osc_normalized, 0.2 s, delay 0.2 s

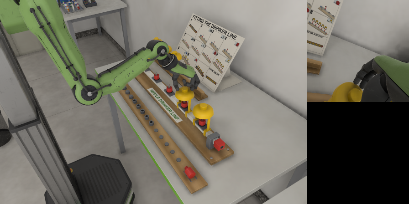R 511 -278 180, 2 2 -100, 91 -42 1, 44, tips 15 17 124, 24 76 125, 6 76 125, -10 40 66. Base. Camera 40 -964 786, 33 70 -63, 88 -47 -7

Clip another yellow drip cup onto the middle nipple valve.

[-0.001, 0.000, 0.090, -0.014, 0.011, -0.001, 0.08, 0.000, 0.000, 0.000, 0.000, 0.000, 0.000, 0.000, 0.000, 0.000, 0.000, 0.000, 0.000, 0.000, 0.000, 0.000]
